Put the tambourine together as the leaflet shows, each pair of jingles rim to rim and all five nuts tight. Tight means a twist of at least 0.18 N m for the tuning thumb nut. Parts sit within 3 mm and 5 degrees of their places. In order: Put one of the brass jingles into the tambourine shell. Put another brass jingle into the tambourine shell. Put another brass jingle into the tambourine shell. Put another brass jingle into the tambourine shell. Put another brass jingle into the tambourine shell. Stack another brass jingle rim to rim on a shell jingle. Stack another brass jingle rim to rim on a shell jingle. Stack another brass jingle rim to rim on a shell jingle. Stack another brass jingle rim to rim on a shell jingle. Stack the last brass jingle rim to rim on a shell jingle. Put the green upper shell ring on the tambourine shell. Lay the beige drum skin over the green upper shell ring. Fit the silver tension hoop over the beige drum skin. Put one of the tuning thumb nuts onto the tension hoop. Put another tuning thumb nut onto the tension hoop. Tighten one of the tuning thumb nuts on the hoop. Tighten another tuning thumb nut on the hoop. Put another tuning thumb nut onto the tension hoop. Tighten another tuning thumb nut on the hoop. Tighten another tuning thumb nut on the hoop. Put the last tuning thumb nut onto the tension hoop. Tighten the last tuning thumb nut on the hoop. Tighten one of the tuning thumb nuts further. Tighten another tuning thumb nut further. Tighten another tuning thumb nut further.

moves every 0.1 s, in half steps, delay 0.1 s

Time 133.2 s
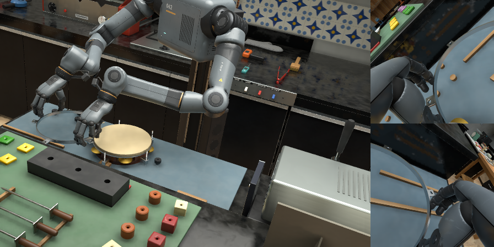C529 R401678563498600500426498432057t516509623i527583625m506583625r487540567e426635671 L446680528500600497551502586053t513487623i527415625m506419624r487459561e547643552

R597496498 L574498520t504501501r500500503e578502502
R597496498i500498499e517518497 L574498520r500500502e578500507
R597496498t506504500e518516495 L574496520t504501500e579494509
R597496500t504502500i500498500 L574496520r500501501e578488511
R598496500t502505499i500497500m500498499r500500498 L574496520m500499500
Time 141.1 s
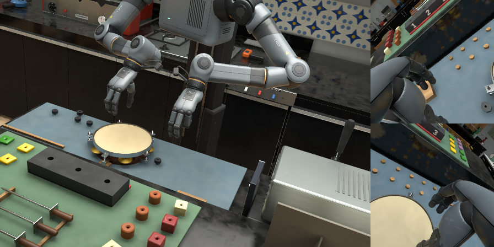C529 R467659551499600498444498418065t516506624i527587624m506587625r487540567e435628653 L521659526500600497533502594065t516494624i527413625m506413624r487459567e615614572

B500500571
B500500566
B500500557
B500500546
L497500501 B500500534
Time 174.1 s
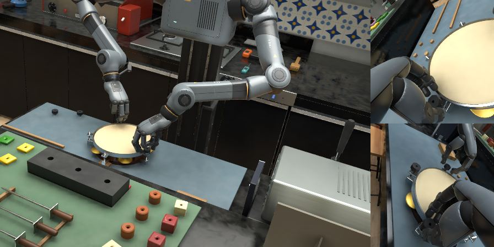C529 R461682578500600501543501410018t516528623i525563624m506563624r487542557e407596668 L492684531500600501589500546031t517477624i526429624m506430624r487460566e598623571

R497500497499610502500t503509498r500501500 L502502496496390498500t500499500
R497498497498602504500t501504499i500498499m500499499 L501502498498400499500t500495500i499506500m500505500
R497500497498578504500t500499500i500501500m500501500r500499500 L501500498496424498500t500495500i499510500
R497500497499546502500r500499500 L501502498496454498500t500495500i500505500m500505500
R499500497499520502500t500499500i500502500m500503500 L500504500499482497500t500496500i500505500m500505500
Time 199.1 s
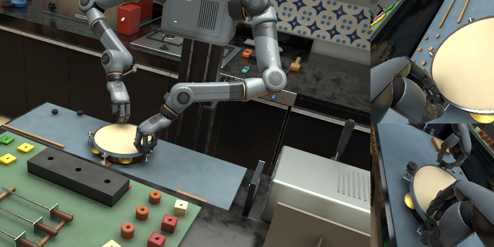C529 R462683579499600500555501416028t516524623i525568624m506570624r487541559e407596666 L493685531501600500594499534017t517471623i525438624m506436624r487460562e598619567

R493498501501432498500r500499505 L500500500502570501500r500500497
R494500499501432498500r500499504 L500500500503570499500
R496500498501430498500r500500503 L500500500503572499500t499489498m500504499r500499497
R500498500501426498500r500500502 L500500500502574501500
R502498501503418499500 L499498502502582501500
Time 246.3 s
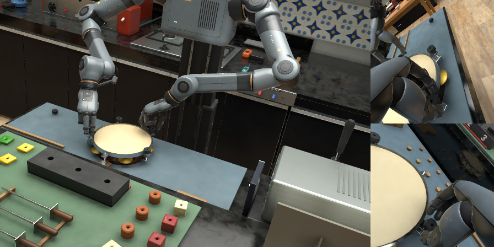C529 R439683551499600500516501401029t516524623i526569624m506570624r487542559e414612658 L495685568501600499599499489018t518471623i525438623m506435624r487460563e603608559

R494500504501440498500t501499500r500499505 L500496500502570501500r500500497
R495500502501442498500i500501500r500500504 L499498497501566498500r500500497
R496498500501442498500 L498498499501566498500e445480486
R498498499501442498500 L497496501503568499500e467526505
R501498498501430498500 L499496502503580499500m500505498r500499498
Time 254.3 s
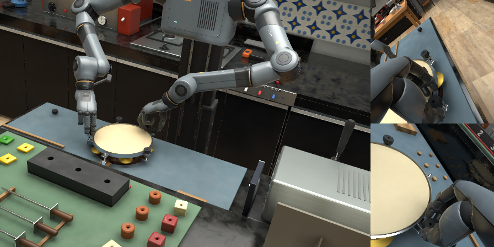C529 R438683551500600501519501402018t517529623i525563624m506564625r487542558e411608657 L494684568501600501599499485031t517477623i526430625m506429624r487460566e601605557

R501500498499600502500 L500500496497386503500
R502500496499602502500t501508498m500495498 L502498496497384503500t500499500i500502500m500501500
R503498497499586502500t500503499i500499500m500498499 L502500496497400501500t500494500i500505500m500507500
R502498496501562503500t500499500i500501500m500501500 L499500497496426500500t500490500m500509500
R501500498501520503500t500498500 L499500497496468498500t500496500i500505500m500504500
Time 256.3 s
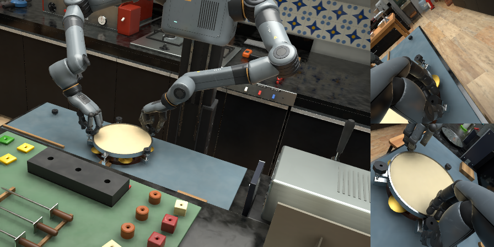C529 R438683551499600500595501469030t516523623i526570624m506570624r487540566e408598635 L495685568500600500591500458018t517472623i525439623m506437624r487459558e594594549

R501498498501400498500 L502500501501570498500
R503498499501400498500t500502500i500499500m500498500e541502413 L502498501503572499500t498493499i500502500m500503499r500499500
R501498498502416501500t500505500i499493500m500495500 L501498503504560500500t499497500i500501500m500501500
R499498497502440501500i499491500 L499498502502544501500t500501500i500499500m500499500r500500501
R502498501502484501500t500504500i500496500m500495500 L498498504500526500500m500499500r500501500
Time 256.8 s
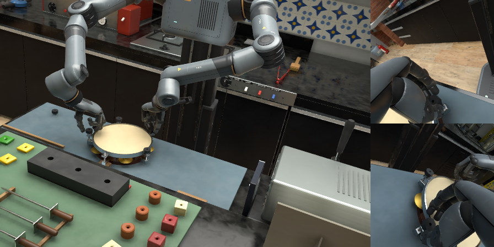C529 R438683550500600499584500554026t516525623i525568624m506568624r487540566e417601615 L495685567500600500550500413018t517472624i525438624m506437624r486457557e580590546

R501498503501530503500t500503500i500501500m500495500 L498500504t500502500i500498500m500498500r500501500
R501500503499572502500t501501500i500498500m500500499 Lt500502500i500497500m500498500
R501502503500600500500t501505499i500496499m500500499r500500499e458494580 Lt499503500i500496500m500496500
R500500504500612500500t502509498i499494499m500498499r500500497 Lt499503499
R500500504500614500500t502511497m500497499
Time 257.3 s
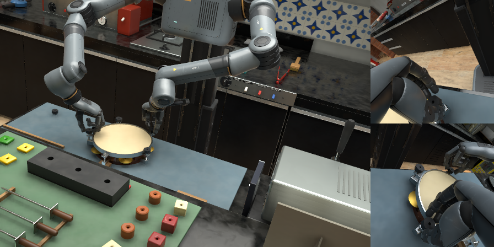C529 R438683550499600500598501520020t516527624i525564625m506564624r487540566e413600622 L495685568500600500540500408025t518475624i525434624m506434625r487458557e578591546

R503500503500604500500i500494499m500495499r500500497
R504500502500592500500m500494498r500500497 Lt500499500i500499500m500498500r500501504
R502502501498586499500m500493498r500500497 Lt500499501i500498501r500501505
R502502501498578499500r500500497e494498557 Li500497501r500502506
R502502501498572499500t503509498r500500497e508526556 Lt499500500r500500506
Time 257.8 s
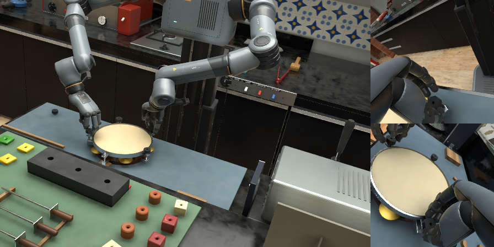C529 R438683550499600501573501432018t516529623i525563625m506564624r487540561e405596643 L495685568500600500540500408029t518477623i525432624m506430625r487459560e577591546

R504502502498570499500t502507499i500497499m500496499
R504500502497564501500t500502500i500499500m500499500r500500501
R504500502499554502500t500499500i500501500m500501500r500500502 Lr500500501
R502502501499532502500i500502500m500501500
R500502500t500498500i500503500m500501500
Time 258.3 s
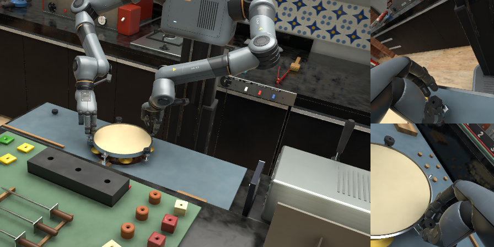C529 R438683551500600500521500402019t515529623i525563625m506566625r487540560e411607656 L495685568500600500540500408031t517477623i526430625m506430625r487459566e577591546

R498502499500502500500t500498500i500503500m500502499
Rt500495500i501506500m500504499r500500501
R500500500t501496500r500500504
Rr500500505
R501496503t501498500i500503500m500501500r500500504 L502496501t500503500i500497500m500497500
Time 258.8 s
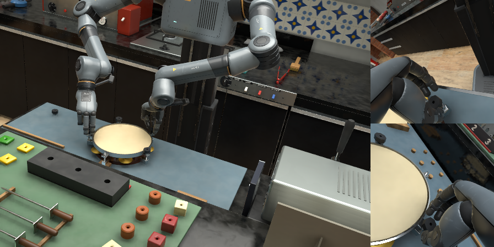C529 R438683550500600500516500401029t516524623i526569625m506570624r487540562e412609657 L495685568500600500540500408031t517477623i526430625m506430625r487460566e577591546

R494482508t501498501i500503500m500502501 L502478501t500509500i501491500m500491500
R483470519500502500500r500500501 L503456499500498500500t500512500i501488500m500488500
R461474537500516500500t500499500m500501500r500500501 L514438489500486500500
R443484558500530500500 L531432479500470500500e563446491
R436492570500536500500 L558452463500456500500e590446501
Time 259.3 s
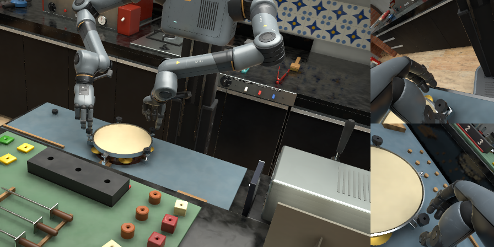C529 R434678555500600500511500401035t517521624i526573625m506572625r487540566e410604663 L496676566500600500544500410053t517488623i527419625m506418625r487460566e582586545

R434498573500538500500 L578476447500446500500e607458515
R432500573502540501500 L589492439500442500500e609464527
R430500572502542501500 L590500435500442500500e601464534
R428502573501542503500 L588502436500442500500e588468539
R425504574501540503500 L585500437500442500500e577472543
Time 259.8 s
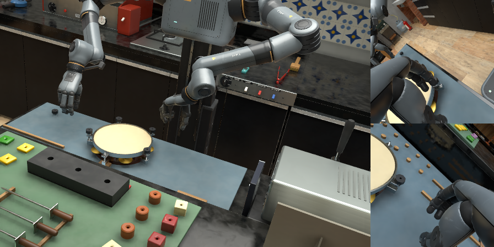C529 R413677576500600500471500404035t517521624i526573625m506572624r487540566e414597686 L519669550500600500585500447056t516489623i527417625m506417625r487460566e614572552

R425506574500540500500 L585500437500442500500e570472545
R430514572500540500500 L585502437500442500500e559472544
R445534559501538503500 L583500441500444500500
R459550543501532503500 L578500443500450500500
R472550527502524501500 L563502454500462500500
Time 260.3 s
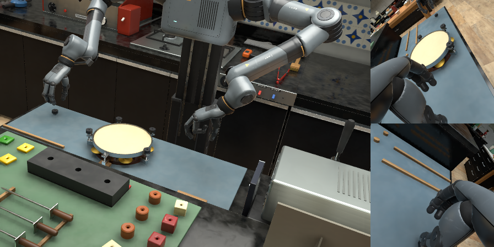C529 R396681593500600500441500419035t517521624i526573625m506572624r487540566e422598696 L541669535500600500600500494056t516489623i527417625m506417625r487460566e628566562

R485538515502514501500 L544500465498474499500
R492522507500506500500 L522500481
R497508503500502500500 L504500495500496500500
R500502500 L500500500
hold
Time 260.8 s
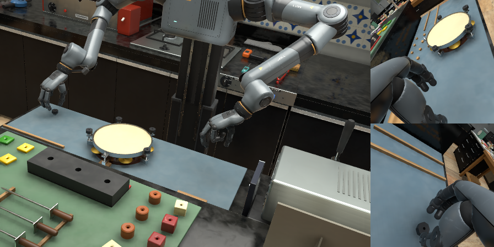C529 R392689598500600500431500427035t517521624i526573625m506572624r487540566e427606697 L551669528500600500599500516056t516489623i527417625m506417625r487460566e632564567

R500502500
R502508501500498500500
R504518500500496500500
R503522499
R500518500t500503500i500496500m500498500
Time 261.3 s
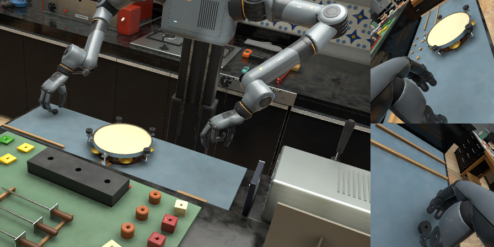C529 R393692598500600500433500426035t517521624i526573625m506572624r487540566e428608696 L551669528500600500599500516056t516489623i527417625m506417625r487460566e632564567

R501512503t500508500i499491500m500492500
R502506501t500502500i500499500m500499500
Rt500506499i500497499m500498499r500500499
R500502500t500503500i499495500m500496500r500500501
Ri500495500m500496500
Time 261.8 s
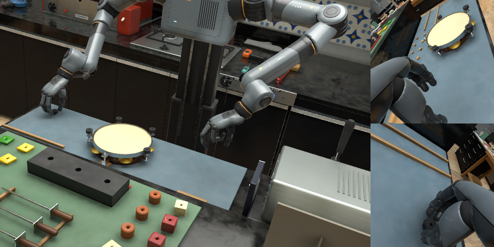C529 R393694598500600500432500426026t517526623i525568625m506569624r487540566e428609696 L551669528500600500599500516056t516489623i527417625m506417625r487460566e632564567

R500502500t500500501i500496500m500499500r500500501
R500504500t500502499i500500499r500500499
R500500500t501507498i500499499m500499499r500500497
R500482500
R500460500t500504499r500500497
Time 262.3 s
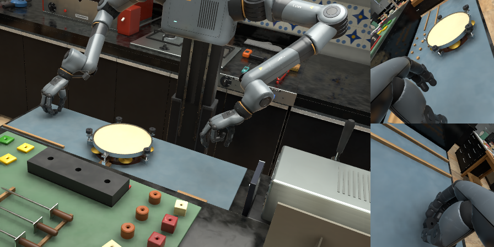C529 R393695598500600500432500426020t517529623i525564624m506567624r487540566e429609696 L551669528500600500599500516056t516489623i527417625m506417625r487460566e632564567

R500436500t500504499m500497499r500500497
R504422495r500500497
R525432469500498500500t500505499i500497499m500496499r500500497
R545454444500494500500t500506499i500496499r500500497
R554478434500472500500t500505499i500497499
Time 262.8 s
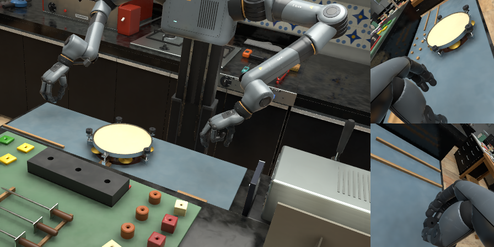C529 R395679595500600500433500426019t517530623i525564624m506566624r487540561e425601698 L551669528500600500599500516056t516489623i527417625m506417625r487460566e632564567

R551494435500448500500t501507499r500501498e453474457
R549500439500438500500t501508498m500496499r500501498e444460449
R549502441501436498500i500497500e447460441
R549500441499436497500t500509498i500496500m500495499r500501499e452460432
R549498441499436497500i500495499m500494498r500501499
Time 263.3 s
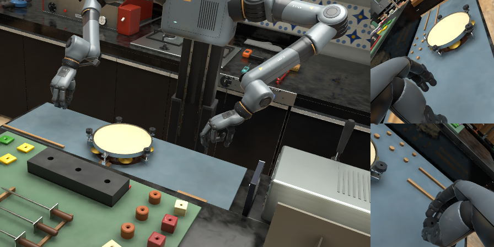C529 R411676576500600501478501403018t517530623i525564624m506566624r487541558e411593681 L551669527500600500599500516056t516489623i527417625m506417625r487460566e632564567

R549500441499436497500
R548498438498436499500
R545498439498438499500
R547500440500438500500
R547500440500436500500e496514417
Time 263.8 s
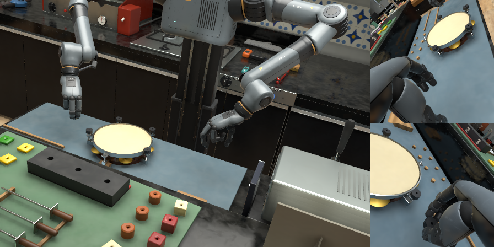C529 R423676561500600500531501405018t516530623i525563624m506566624r487542557e403587662 L551669527500600500599500516056t516489623i527417625m506417625r487460566e632564567

R549498439499436497500
R552498438499436497500
R553496436500436500500
R552498438500436500500
R549498439500436500500
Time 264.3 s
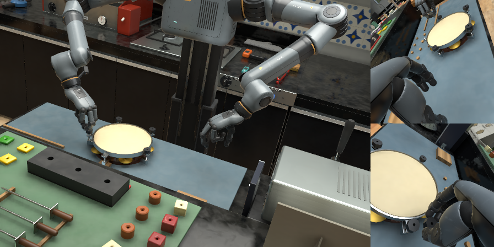C529 R437676544500600500580501440018t516530623i525563624m506566624r487542557e406595638 L551669528500600500599500516056t516489623i527417625m506417625r487460566e632564567

R549498439498436499500
R549500439498438499500
R549504439500438500500
R546506442499440502500
R537510451499454502500
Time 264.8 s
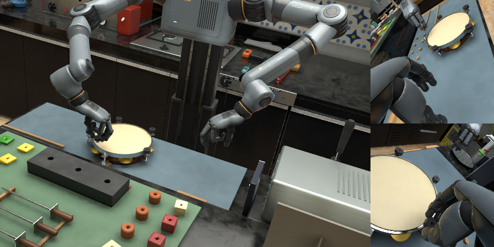C529 R451676527501600500600499496018t516530623i525563624m506566624r487542557e423602608 L551669528500600500599500516056t516489623i527417625m506417625r487460566e632564567

R526512466499470502500t502510497i500497499r500501500
R511508485499486502500
Rt501508498 L497498503
Rt500506499i500498500m500496499
hold
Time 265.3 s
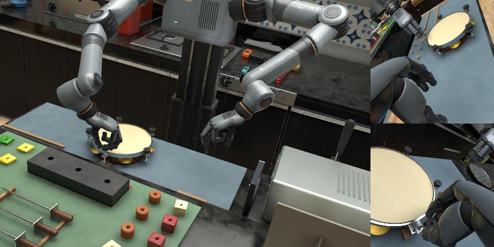C529 R458678520500600500598500522018t517530623i525563624m506566624r486543557e439600593 L551669527500600500599500516056t516489623i527417625m506417625r487460566e632564567

hold
hold
R505500498 L504500500
R505500498
hold
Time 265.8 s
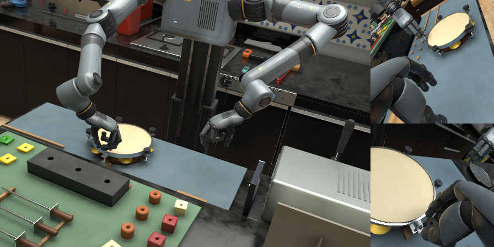C529 R458679520500600500598500521018t517530624i525564625m506566625r486543557e439601593 L551669527500600500599500516056t516489623i527417625m506417625r487460566e632564567

hold
R497500501
hold
R501502503
R501504507
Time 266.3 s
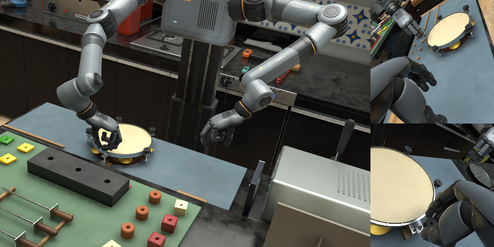C529 R458679519500600500598500521018t517530624i525564625m506566625r486543557e439601593 L551669528500600500599500516056t516489623i527417625m506417625r487460566e632564567

R500506509 L500500500
R500508504
R500508500
R500508500
R500508500
